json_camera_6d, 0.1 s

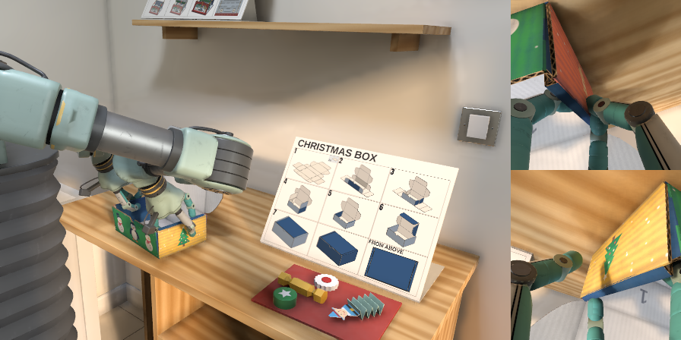R -174 145 1079, 35 69 64, -69 -27 67, 58, tips 0 -24 147, 31 25 147, -41 23 146. L -344 88 1234, 27 67 69, -86 -15 49, 10, tips 0 -4 143, 12 -21 142, -11 -2 138. Base. Camera 540, 3 -95 -31
{"right": {"position": [-0.174, 0.145, 1.079], "rotation": [-0.639, 0.670, -0.378, -0.686, -0.275, 0.673], "gripper": 0.058, "thumb": [0.000, -0.024, 0.147], "index": [0.031, 0.025, 0.147], "middle": [-0.041, 0.023, 0.146]}, "left": {"position": [-0.344, 0.088, 1.234], "rotation": [-0.431, 0.724, -0.538, -0.860, -0.150, 0.487], "gripper": 0.010, "thumb": [0.000, -0.004, 0.143], "index": [0.012, -0.021, 0.142], "middle": [-0.011, -0.002, 0.138]}, "base": [0.000, 0.000, 0.000]}

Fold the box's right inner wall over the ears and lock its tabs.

{"right": {"position": [-0.172, 0.160, 1.082], "rotation": [-0.639, 0.661, -0.393, -0.687, -0.261, 0.678], "gripper": 0.054, "thumb": [0.000, -0.019, 0.147], "index": [0.034, 0.019, 0.147], "middle": [-0.040, 0.023, 0.147]}, "left": {"position": [-0.344, 0.094, 1.235], "rotation": [-0.443, 0.719, -0.535, -0.858, -0.167, 0.486], "gripper": 0.021, "thumb": [-0.008, -0.031, 0.118], "index": [0.006, 0.020, 0.128], "middle": [0.005, 0.003, 0.128]}, "base": [0.000, 0.000, 0.000]}
